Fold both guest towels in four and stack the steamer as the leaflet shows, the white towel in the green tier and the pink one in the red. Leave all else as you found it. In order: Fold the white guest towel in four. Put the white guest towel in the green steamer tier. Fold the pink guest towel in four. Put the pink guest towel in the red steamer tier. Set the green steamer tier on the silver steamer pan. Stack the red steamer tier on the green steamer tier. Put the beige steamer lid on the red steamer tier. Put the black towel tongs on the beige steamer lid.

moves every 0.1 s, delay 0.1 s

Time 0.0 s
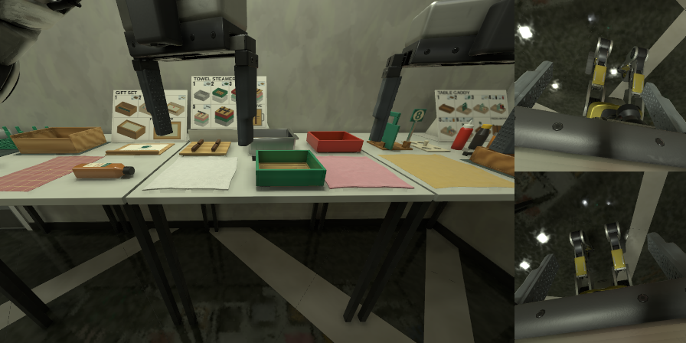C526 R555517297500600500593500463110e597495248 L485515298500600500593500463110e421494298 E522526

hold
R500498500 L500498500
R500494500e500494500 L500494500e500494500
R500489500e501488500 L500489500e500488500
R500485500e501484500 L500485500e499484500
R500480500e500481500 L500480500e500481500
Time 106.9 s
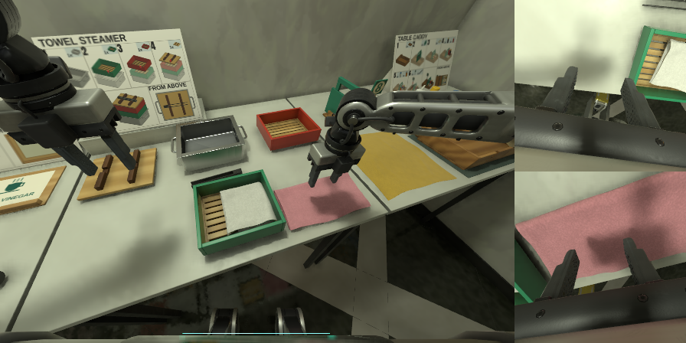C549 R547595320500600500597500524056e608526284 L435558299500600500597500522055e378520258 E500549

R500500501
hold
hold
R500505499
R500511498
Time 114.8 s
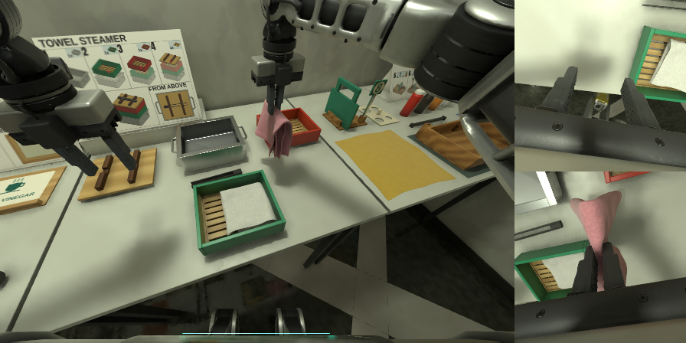C549 R513561354500600500595500532009e562513302 L435558299500600500597500522055e378520258 E500549

hold
hold
R501500500
B500500501
R501500500 L499500500500499500500 B500500502
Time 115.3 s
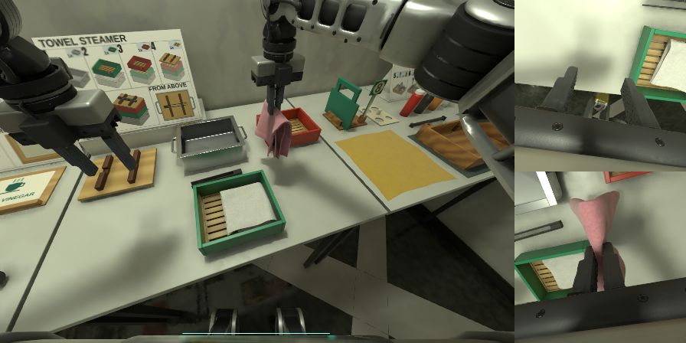C549 R513561354500600500595500532009e562513302 L435558299500600500597500522055e378520258 E500549

R501500500 L499500499 B500500503
R502500500 L499500499 B500500504
R503500500500501500500 L499500499 B500500505
R504500500 L499500499 B500500506
R505500499500501500500 L498500499 B500500507
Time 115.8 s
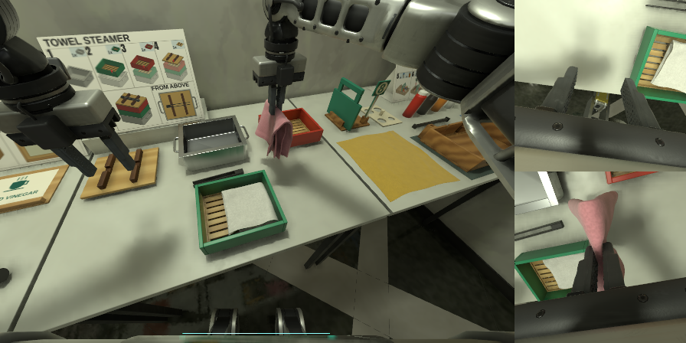C549 R514561354500600500595500531009e563513302 L435558299500600500597500523055e378520258 E500549

R505499499 L498500499500499500500 B500500508
R506499499500501500500 L499500499 B500500509
R508500499500502500500 L499500499 B500500510
R509500499 L499500499 B500500511
R509500499500501500500 L499500499 B500500512
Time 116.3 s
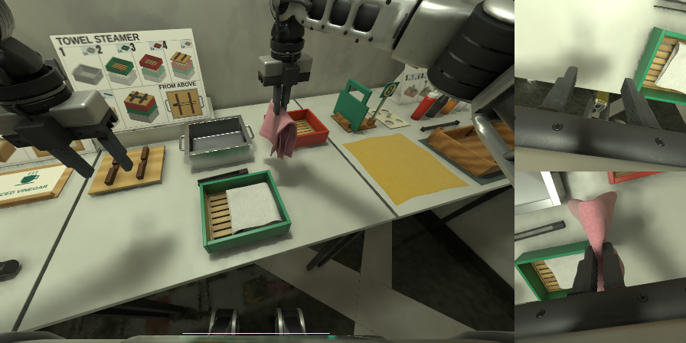C549 R517561354500600500596500528009e567512302 L434558298500600500597500524055e377520257 E500549

R510500499500502500500 L499500499500499500500 B500500512
R511500499500502500500 L499500499 B500500513
R512500498500503500500 L499500499 B500500514
R512500498500503500500 L499500499 B500500515
R513500498500502500500 L498500499 B500500516
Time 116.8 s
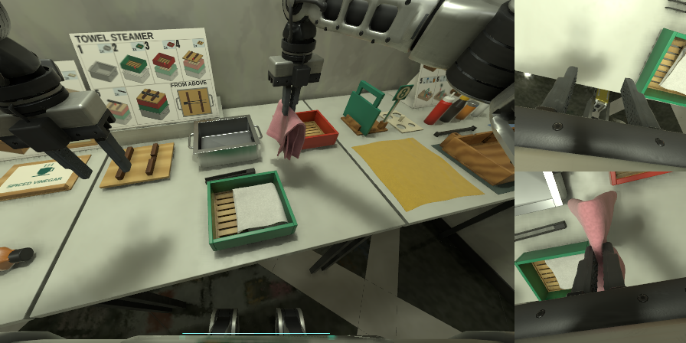C549 R523561353500600500597500524009e572512301 L433558298500600500597500525055e377520256 E500549

R514500497500502500500 L499500499 B500500517
R515500497500503500500 L499500499500499500500 B500500518
R516500497500503500500 L499500499 B500500518
R516500496500503500500 B500500519
R517499496500504500500 B500500519
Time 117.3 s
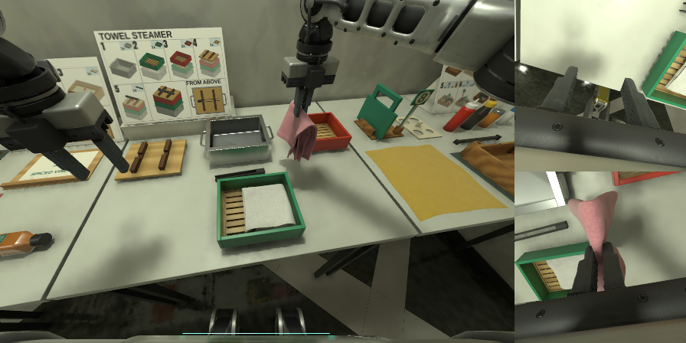C549 R531561352500600500598500519009e580512299 L433558297500600500597500526055e377521255 E500549

R517499496499504500500 L499500499 B500500520
R518500495499503500500 B500500521
R518500495500503500500 L499500499 B500500521
R519500494500504500500 B500500521
R519500494500504500500 B500500522
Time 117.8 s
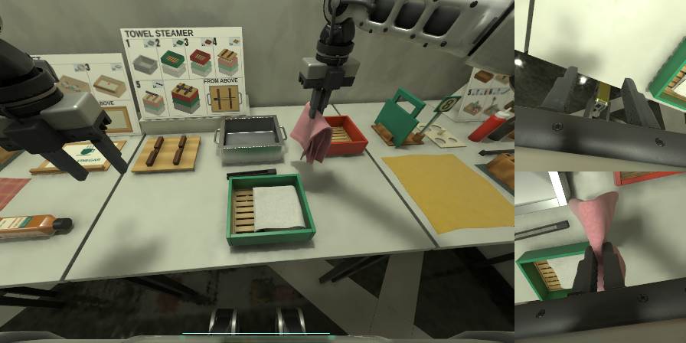C549 R541561349500600500599500512009e589513296 L432558297500600500597500526055e377521254 E500549

R519500494500504500500 L499499499500499500500 B500500523
R520500493500504500500e516497490 B500500523
R520500492500504500500 B500500523
R520500492500504500500 B500500524
R521500491500505500500 L500501500 B500500524
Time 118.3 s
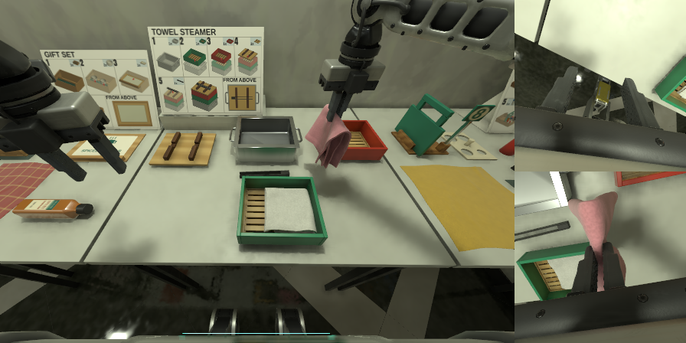C549 R552561345500600500600500503009e598512290 L432558296500600500596500527055e376521254 E500549

R521499491500505500500 B500500524
R521499490499504500500 B500500524
R521500490499504500500 B500500524
R520500490500505500500 L499500500 B500500524
R520500489500505500500 B500500525
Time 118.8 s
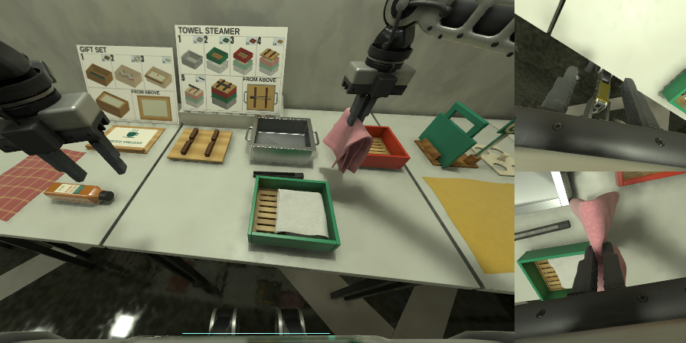C549 R563561340500600500600500494009e607513283 L432558296500600500596500527055e376521254 E500549

R520500488500504500500 B500500525
R520500488500504500500 B500500525
R520500488500505500500 B500500524
R520500488500505500500 B500500524
R520500487500504500500 B500500524
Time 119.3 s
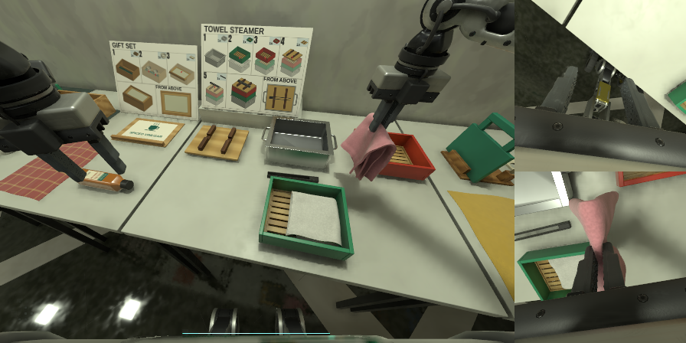C549 R575561334500600500599500484009e615515275 L432558296500600500596500527055e376521254 E500549

R519500487499504500500 B500500524
R519499487499505500500 B500500524
R518500487500505500500 B500500524
R518500486500504500500 L501500500 B500500523
R517500485500504500500 B500500522
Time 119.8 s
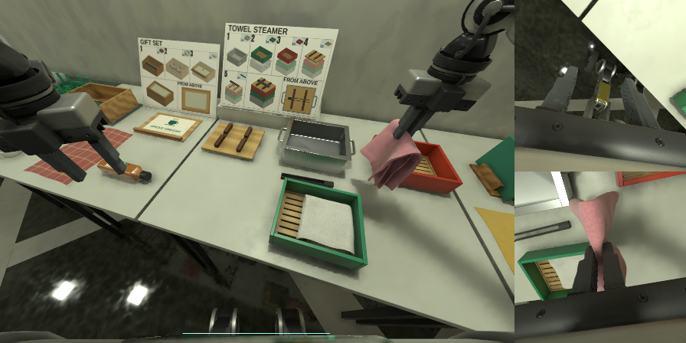C549 R585561327500600500597500475009e622517265 L432558296500600500596500527055e376521254 E500549

R517500486500505500500 B500500522
R516500486500504500500 B500500522
R515500486500504500500 L500500501 B500500522
R515500486500504500500 B500500521
R515500486499504500500 L501500500 B500500520
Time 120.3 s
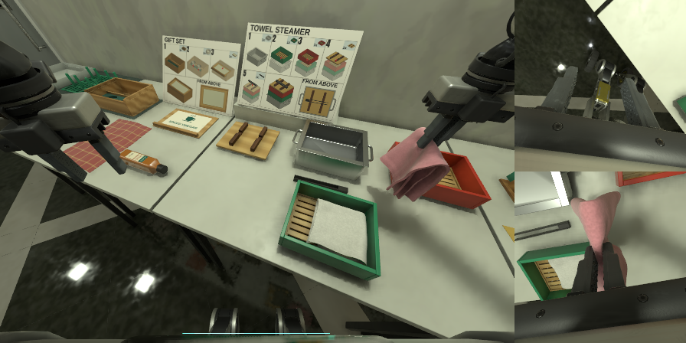C549 R595561319500600500594501467009e627520255 L432558297500600500596500527055e376521254 E500549

R515500486499504500500 L501500500 B500500520
R514500486500504500500 L501500501500501500500 B500500519
R513500486500504499500 B500500518
R513499486500503500500 L501500501 B500500518
R511499487500503500500 B500500517
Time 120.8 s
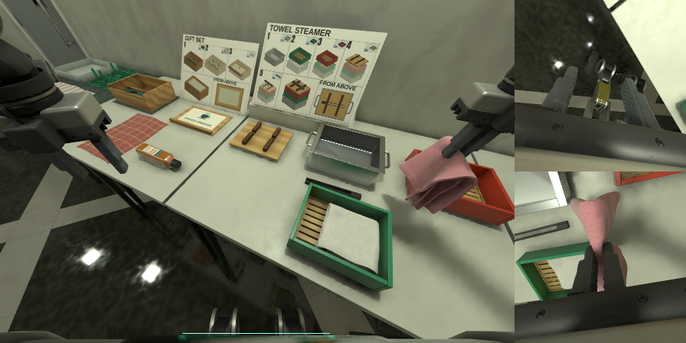C549 R603561311500600500591500459009e630523246 L432558297500600500597500526055e377521255 E500549

R510500487500503500500 L501500501 B500500516
R511501487500503500500 B500500516
R510500488500503500500 L501500501 B500500515
R509500489500503500500 L501500501500501500500 B500500514
R509500489500503500500 L501500501 B500500513
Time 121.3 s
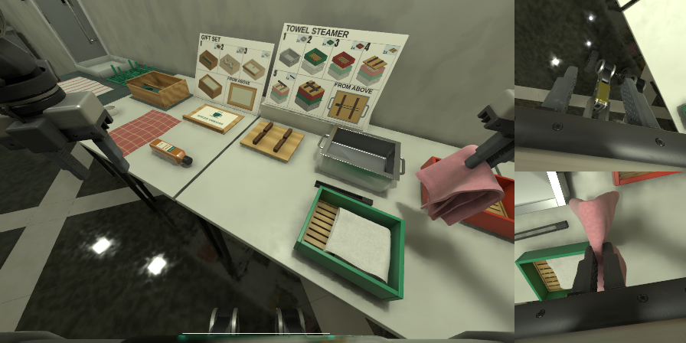C549 R609561304500600500589500453009e631526238 L433558297500600500597500526055e377521255 E500549

R508500489500503500500 B500500512
R508500490500502500500 L501500501 B500500511
R507500491500502500500 L502500501 B500500510
R506500492500502500500 B500500510
R506500492499502500500 L501500501500501500500 B500500509
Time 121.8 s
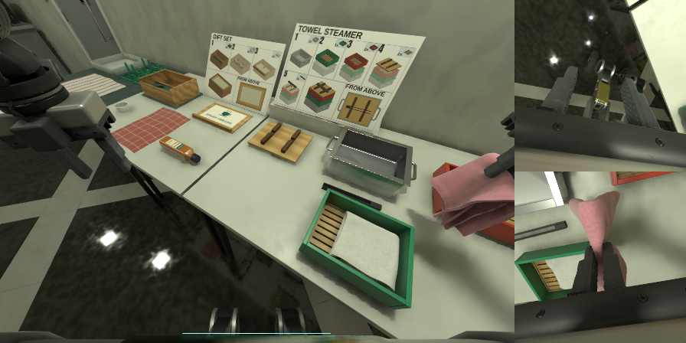C549 R613561298500600500586500449009e632528232 L434558298500600500597500525055e377521256 E500549

R505500492499502500500 B500500507
R505500493500502500500 L501500501 B500500506
R504500494 L502500501 B500500506
R503499495500501500500 B500500505
R503499496e500504497 L501500501500501500500 B500500503
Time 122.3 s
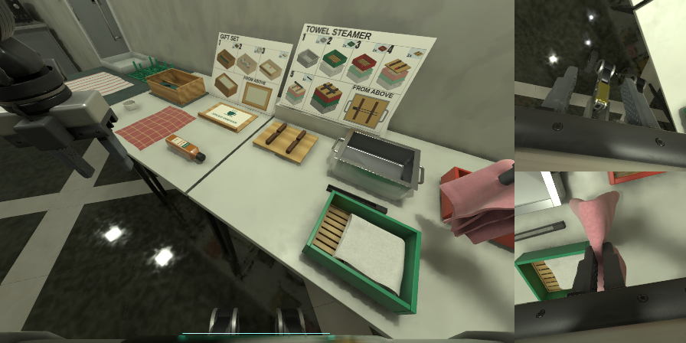C549 R616561294500600500584500446009e632529228 L434558298500600500597500524055e378520257 E500549

R503500496500501500500e500504497 L501500501 B500500502
R502500497e500502496 L502499501
R501500497e500501497
R501500498500500500500e500501498 L501500501
Re500500499
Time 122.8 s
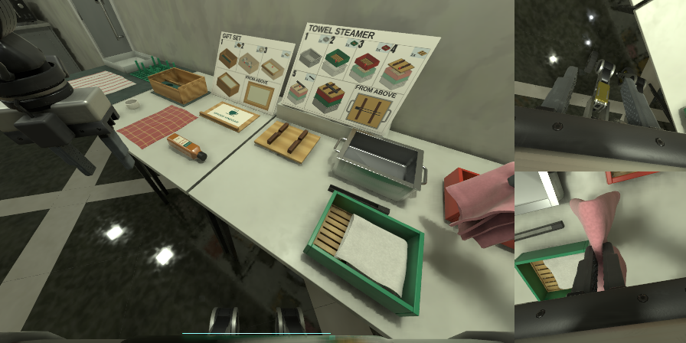C549 R617560292500600500583500444009e632530226 L435557299500600500597500523055e378520258 E500549

hold
hold
L500500500
hold
hold
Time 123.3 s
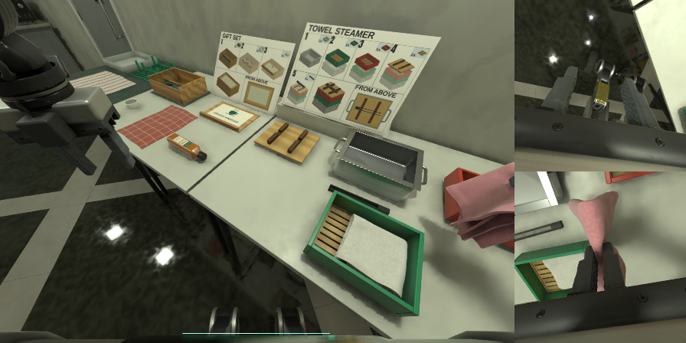C549 R618560292500600500583500444009e632530226 L435557299500600500597500523055e378520258 E500549

hold
hold
hold
hold
hold
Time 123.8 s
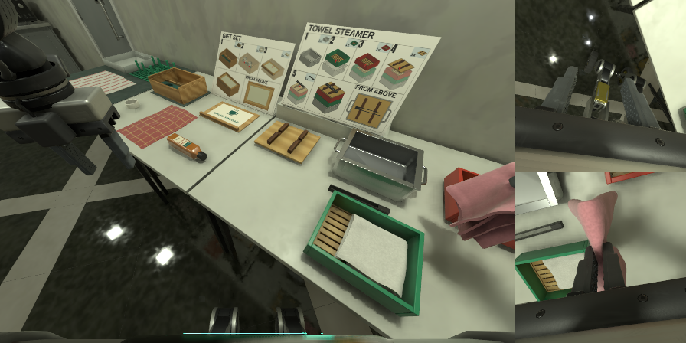C549 R618560292500600500583500444009e632530226 L435557299500600500597500523055e378520258 E500549

hold
hold
hold
hold
hold
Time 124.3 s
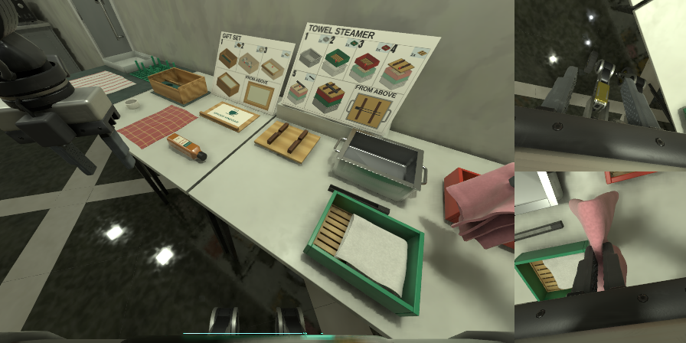C549 R618560292500600500583500444009e632530226 L435557299500600500597500523055e378520258 E500549

hold
hold
hold
hold
hold
hold
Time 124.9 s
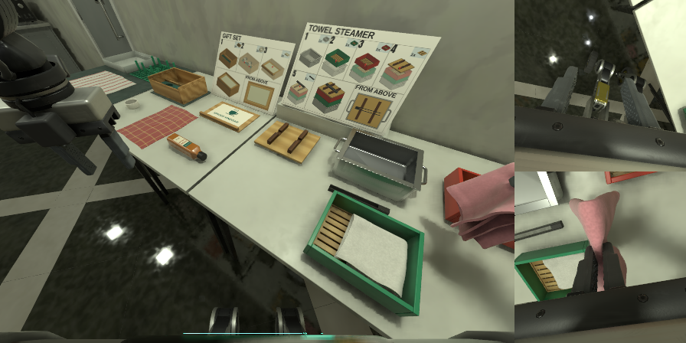C549 R618560292500600500583500444009e632530226 L435557299500600500597500523055e378520258 E500549

hold
hold
E497499
E480498
E450496
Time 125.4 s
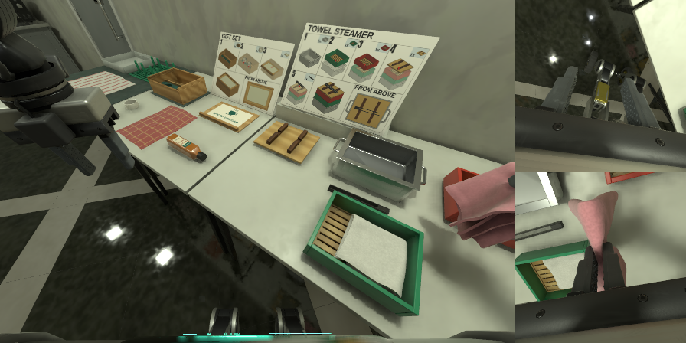C549 R617560293500600500583500445009e632530227 L435557298500600500597500524055e378520257 E499549

E417494
E393492
E385492
E396493
E424495
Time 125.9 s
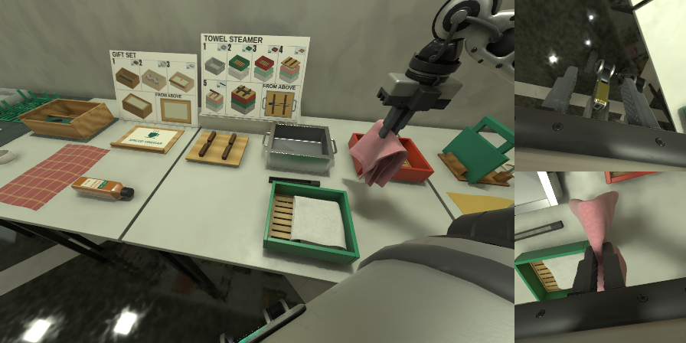C547 R573561338500600500600500490009e617531287 L409558258500600500575500567055e378521195 E472547

hold
hold
hold
hold
hold
hold
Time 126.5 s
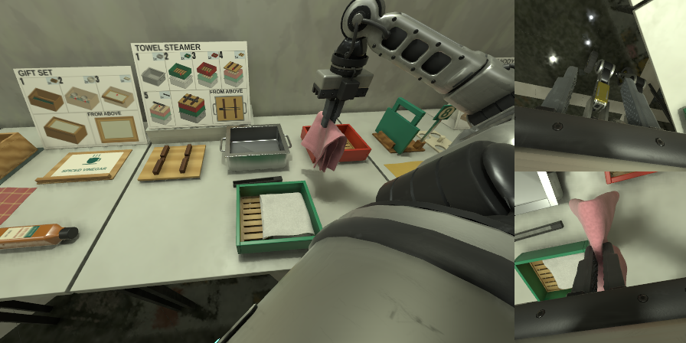C546 R549561350500600500599500511009e602531309 L404558239500600500560500580055e387521171 E460546

hold
R502499502500504500500
R505499503500508500500
R508499505500512500500
R510498507500516500500
R510497508500518500500
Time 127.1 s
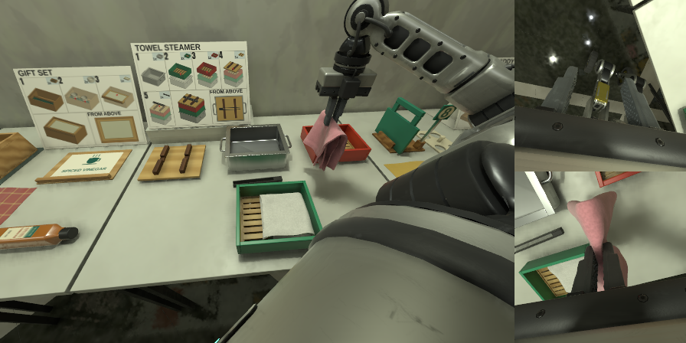C546 R551561352500600500600500496009e603531308 L404558239500600500560500580055e387521171 E460546

R511498509500518500500
R511498509500518500500
R511498509500518500500
R512499508501518500500
R512499508501518500500
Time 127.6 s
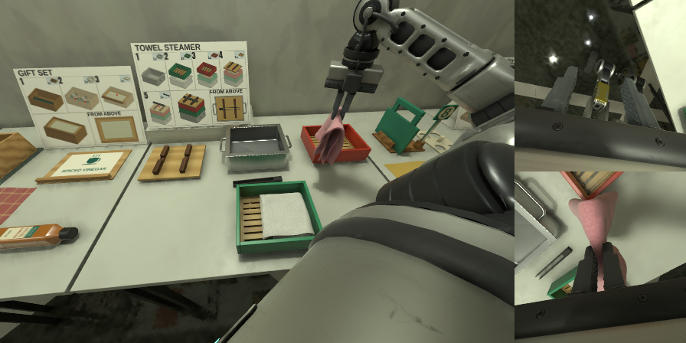C546 R558560357500600500593500463009e603531308 L404558239500600500560500580055e387521171 E460546

R512499508500518500500
R512499509500518499500
R513499509500518499500
R513499509500517500500
R513499509500518500500
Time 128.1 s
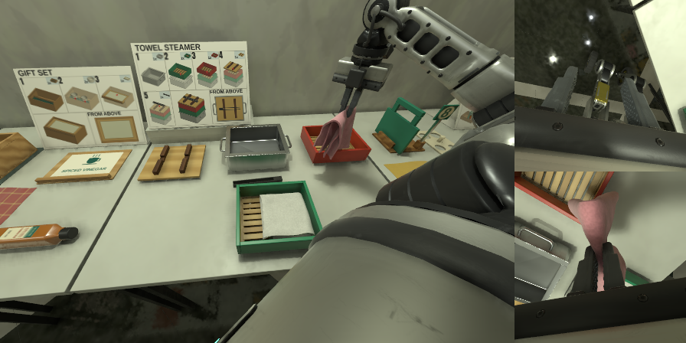C546 R565559362500600500575500434008e603531307 L404558239500600500560500580055e387521171 E460546

R513498509500518500500
R513499509500518500500
R513500509500518500500
R514499509501517500500
R515499510501517500500
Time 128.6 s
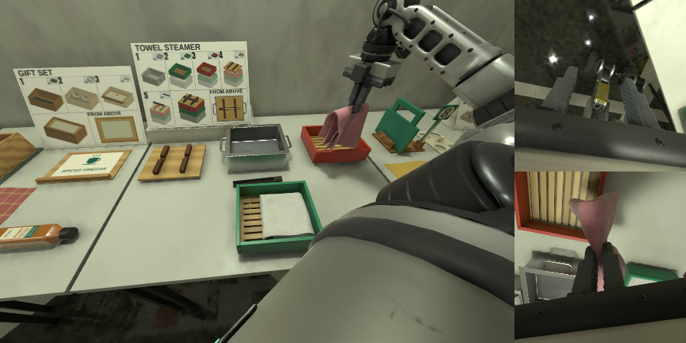C546 R572559367500600500548500412008e603531308 L404558239500600500560500580055e387521171 E460546

R515501510500518500500
R515502510500518500500
R516501510500518499500
R517500509500518499500
R516500509500518500500
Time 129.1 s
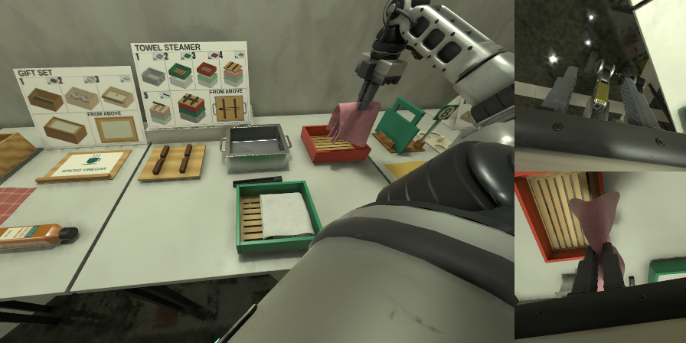C546 R581559372500600500516500401008e603530309 L404558239500600500560500580055e387521171 E460546

R516500510500518500500
R516500510500518500500
R515500510501518500500
R515500510501517499500
R514499510500517499500
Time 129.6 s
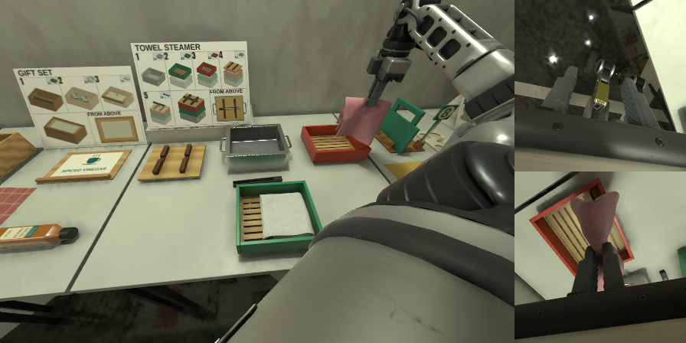C546 R589559378500600500482500402008e601529311 L404558239500600500560500580055e387521171 E460546

R513499510500518500500
R512499509501518500500
R513500508502518498500
R513500508502518497500
R513500508502517497500
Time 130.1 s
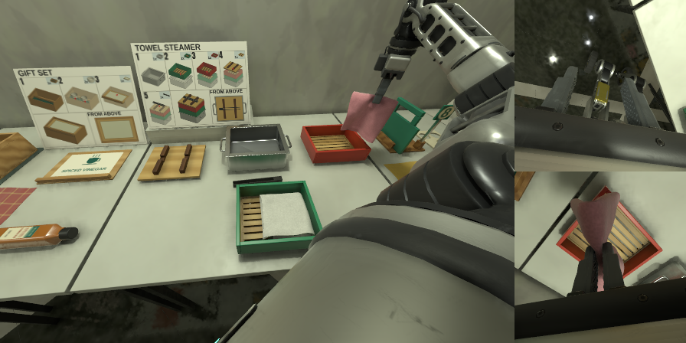C546 R597559383502600501450502413008e598528314 L404558239500600500560500580055e387521171 E460546

R513501508502517497500
R514501508502518497500
R514501509502518497500
R513502509502517497500
R512502508502517497500
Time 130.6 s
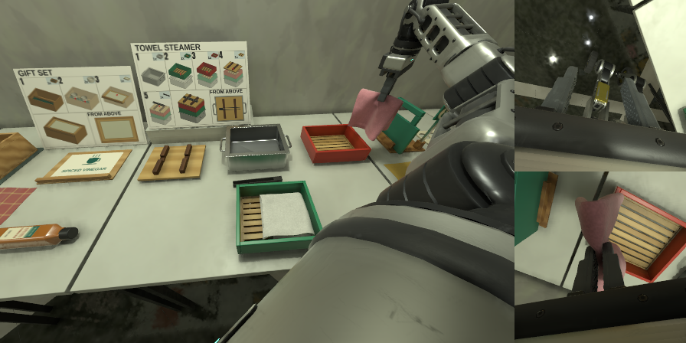C546 R604560388507600503425508435008e595527317 L404558239500600500560500580055e387521171 E460546

R512502507503518497500
R512503506503518496500
R511503505502517497500
R510504505502517497500e493495505
R509504504502518497500e495495504
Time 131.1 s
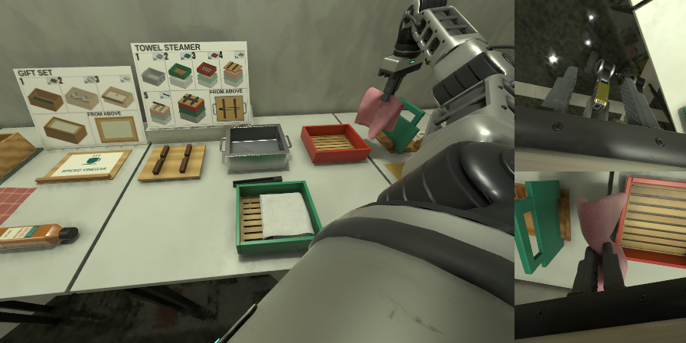C546 R611561391514599503408514463008e592526320 L404558239500600500560500580055e387521171 E460546

R507505503502517497500
R506509502502515497500
R505513502502512497500
R503521500501507498500
R502526500
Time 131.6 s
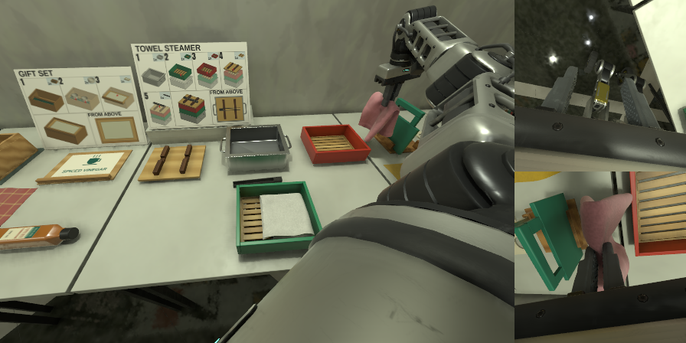C546 R614567393520598502403520489008e590526322 L404559239500600500560500580055e387521171 E460546

R501523500500500499500
R500516501
R500508501
R500502500501501500500
R500500500
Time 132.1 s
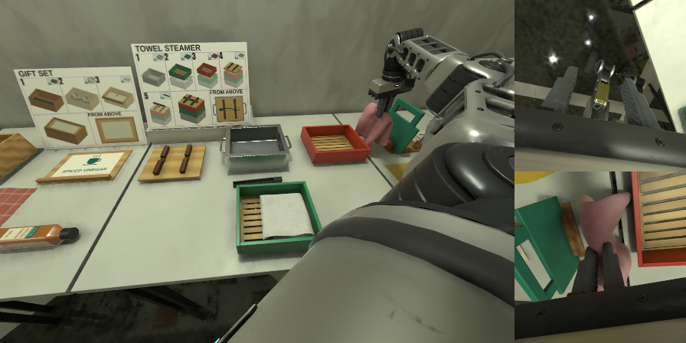C546 R615577393521598502403522490008e591528321 L404559239500600500560500580055e387521171 E460546

hold
hold
hold
hold
hold
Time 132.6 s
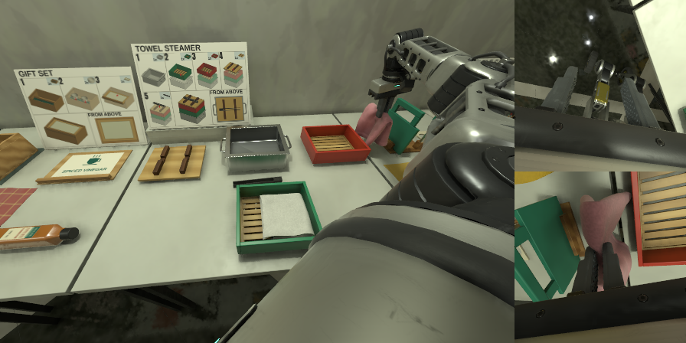C546 R615577393522598502403522490008e592529320 L404559239500600500560500580055e387521171 E460546

hold
hold
R498503499
R494506499
R490509499
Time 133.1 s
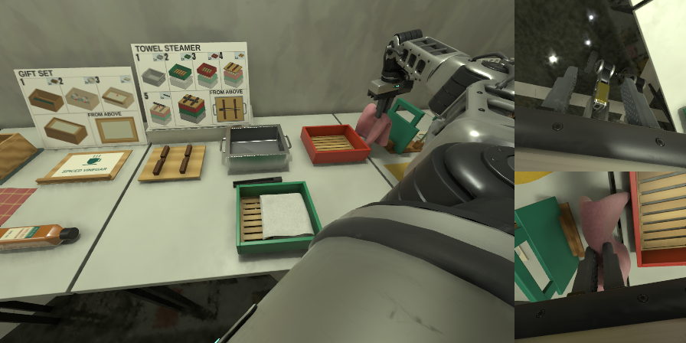C546 R614578393522598502403522490008e592529320 L404559239500600500560500580055e387521171 E460546

R486510498
R485510498
R484509498
R483507498
R482506498
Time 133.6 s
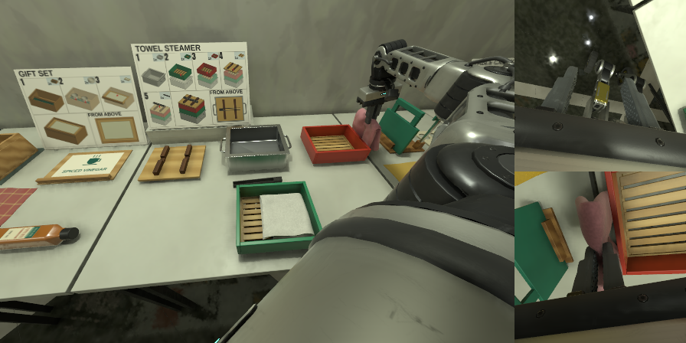C546 R606583392522598502403522490008e594530318 L404559239500600500560500580055e387521171 E460546

R481506497
R481506497
R482506498
R482506498
R482507498
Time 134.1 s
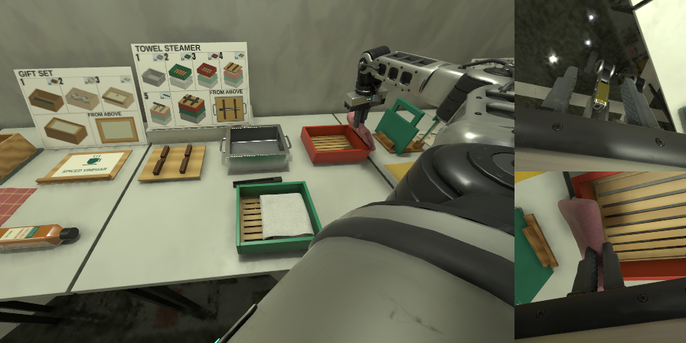C546 R596586390522598502403522491008e595530318 L404559239500600500560500580055e387521171 E460546

R483508498500500499500
R483509499
R483509499
R483509498
R483508498500501499500
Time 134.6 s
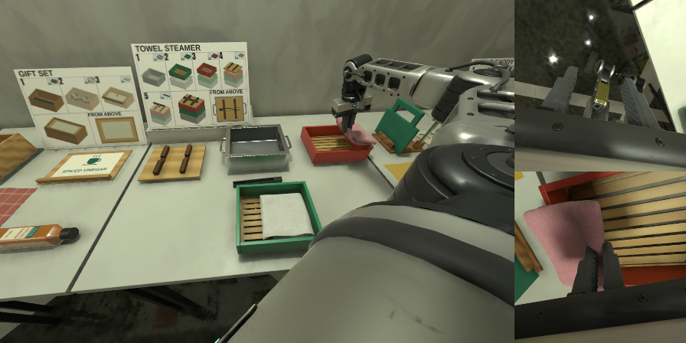C546 R586591389523597502403523490008e593530319 L404559239500600500560500580055e387521171 E460546

R483508498
R484509498500500499500
R484509498500500499500
R484509498
R484510498500500499500
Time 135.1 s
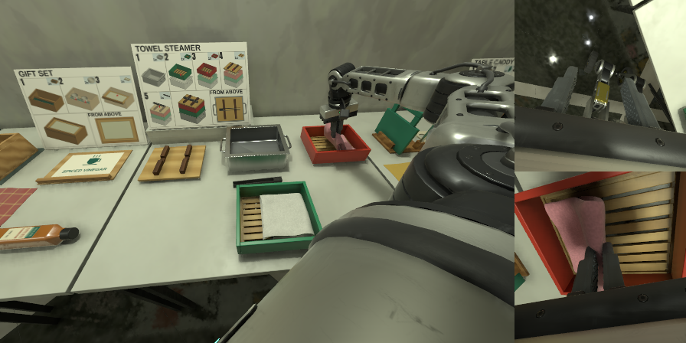C546 R577596388524597502404525490008e591531321 L404559239500600500560500580055e387521171 E460546

R485511498
R486511499
R486511500
R488510499e494499505 Le501500500
R492508499
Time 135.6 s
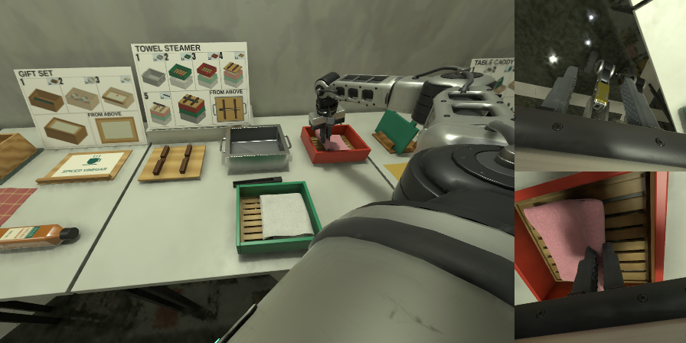C546 R569602387525597502404525490008e588533323 L404559239500600500560500580055e387521171 E460546

R496502501
R499501500
hold
hold
R500502499
R499504499500501501500
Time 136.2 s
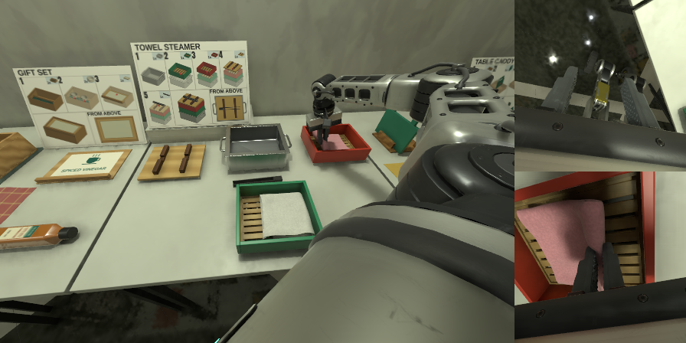C546 R567603387525597502404525490008e586531324 L404558239500600500560500580055e387520171 E460546

R498506500500501503500
R498508500500500503500
R498507500500500503500
R498505501
hold
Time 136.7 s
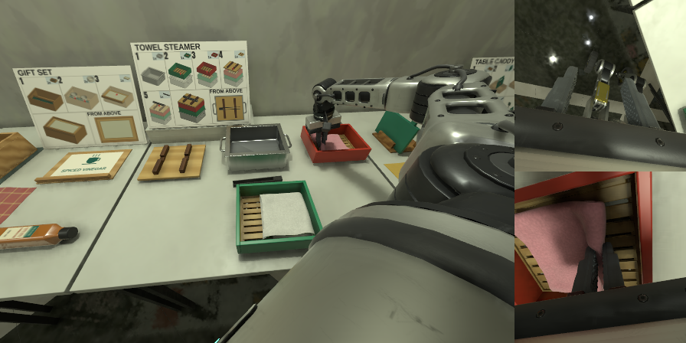C546 R566606387520598502403520490008e586532324 L404558239500600500560500580055e387520171 E460546

R500500500500500501500
hold
R500500500
R500500500500500500514
R500500500500500500509
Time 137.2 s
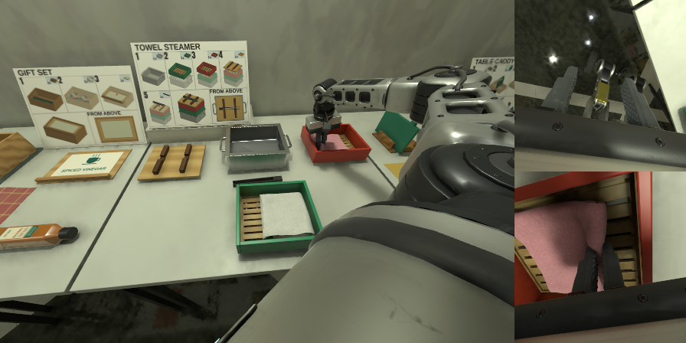C546 R566606387520598502402520490010e587532324 L404558239500600500560500580055e387520171 E460546

R500499500500500500506
R501497500
R502494500500501500504
R501488500
R500483500
